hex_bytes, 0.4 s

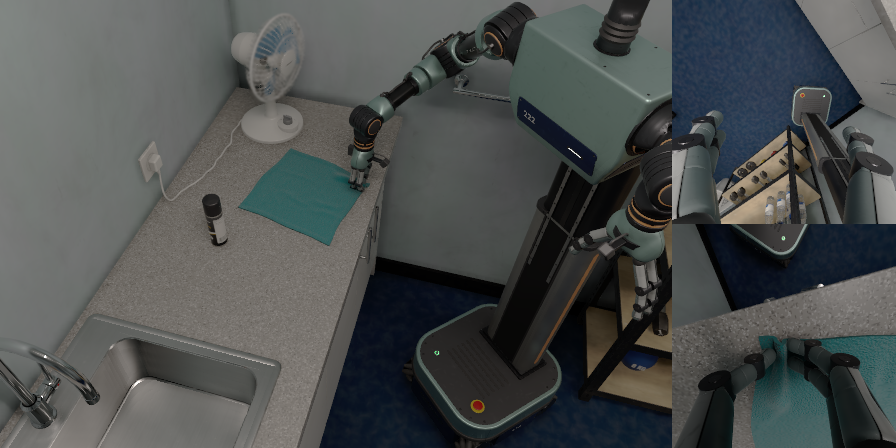R 92 1192 1236, -1 100 -2, -46 -2 -89, 12, tips 0 -18 145, 12 11 147, -12 11 147. L 474 768 574, 0 100 0, -49 0 87, 126, tips 0 75 145, 12 -74 147, -12 -74 147. Camera 1211, 1 74 67, 100 -1 0

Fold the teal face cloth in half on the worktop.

80583E779800800800FFF8008407FE8007B47FF8007B57FF800800800800800800000800800800800800800800800800
